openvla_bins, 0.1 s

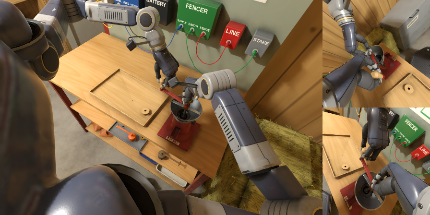R 93 -30 621, -15 58 80, 1 -81 59, 1, tips 15 36 124, 19 49 124, 4 56 126, -13 55 122, -28 50 109. L 5 -103 656, -12 52 85, -72 -63 29, 14, tips 15 -31 124, 24 -58 125, 6 -61 125, -10 -43 56, -22 -41 51. Base. Camera 732, 5 -59 -81

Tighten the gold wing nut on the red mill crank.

128 128 128 128 128 128 1 124 113 138 128 133 130 128 133 131 127 133 130 128 128 128 128 128 128 128 128 128 0 127 139 133 129 122 130 128 124 130 128 128 128 128 128 128 128 128 128
